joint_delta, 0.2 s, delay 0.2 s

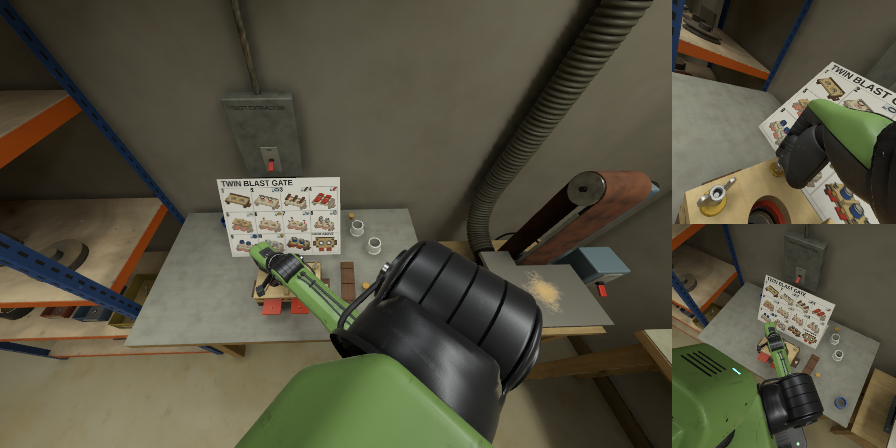R joints -2 2 100 -41 9, 538 -166 95, 34 6 -94, 94 -12 33, 0, tips 21 44 80, 17 47 124, 6 43 75, -10 40 66. Torso joints 890. Base. Head -49 52. Camera 100 -56 779, 41 -47 -78, -75 -66 0

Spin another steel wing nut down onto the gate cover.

R482521516501517500t501501501i499505502m500500500r500500500
